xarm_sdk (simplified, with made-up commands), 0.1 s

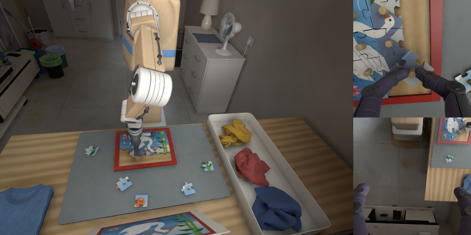R 279 54 616, 0 0 -100, 0 100 0, 126, tips 0 -74 146, 0 74 147. L 77 431 79, 0 0 -100, 4 100 0, 7, tips 0 11 146, 0 -12 146. Base. Camera 59 970 805, -21 -71 -68, -98 19 10
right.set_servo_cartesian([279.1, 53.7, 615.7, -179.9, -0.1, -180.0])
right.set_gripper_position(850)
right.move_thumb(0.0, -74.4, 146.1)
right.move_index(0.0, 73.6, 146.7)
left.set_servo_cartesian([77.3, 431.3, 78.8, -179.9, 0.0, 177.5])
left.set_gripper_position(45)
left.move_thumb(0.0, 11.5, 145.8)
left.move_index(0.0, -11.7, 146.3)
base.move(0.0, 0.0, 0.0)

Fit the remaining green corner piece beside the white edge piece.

right.set_servo_cartesian([279.0, 53.9, 615.7, -179.9, 0.0, -180.0])
left.set_servo_cartesian([89.8, 422.9, 78.4, -179.9, -0.1, 187.5])
left.set_gripper_position(0)
left.move_thumb(0.0, 2.8, 142.1)
left.move_index(0.0, 1.1, 140.6)
